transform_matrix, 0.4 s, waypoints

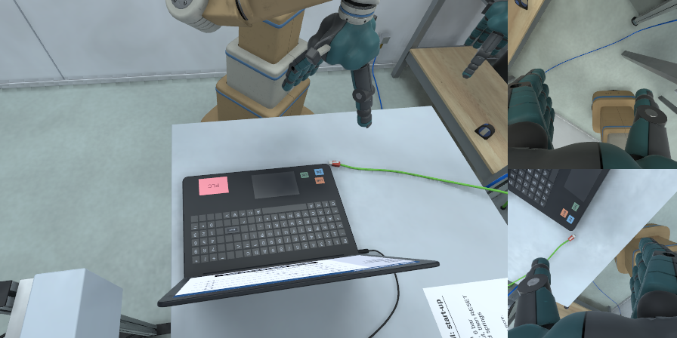R 415 -384 194, 5 0 -100, -98 19 -4, 156, tips 0 -97 180, 43 93 184, 14 93 184, -14 93 184, -43 93 184. L 678 242 69, 0 0 -100, 0 -100 0, 156, tips 0 97 180, 43 -93 183, 14 -93 183, -14 -93 183, -43 -93 183. Camera 550 -897 648, -28 45 -85, 80 60 6
right matrix: -0.187 -0.981 0.046 0.415 -0.982 0.187 0.001 -0.384 -0.009 -0.045 -0.999 0.194; gripper: 0.156; thumb: 0.000 -0.097 0.180; index: 0.043 0.093 0.184; middle: 0.014 0.093 0.184; ring: -0.014 0.093 0.184; little: -0.043 0.093 0.184
left matrix: 1.000 0.001 -0.004 0.678 0.001 -1.000 0.002 0.242 -0.004 -0.002 -1.000 0.069; gripper: 0.156; thumb: 0.000 0.097 0.180; index: 0.043 -0.093 0.183; middle: 0.014 -0.093 0.183; ring: -0.014 -0.093 0.183; little: -0.043 -0.093 0.183

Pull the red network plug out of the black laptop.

done
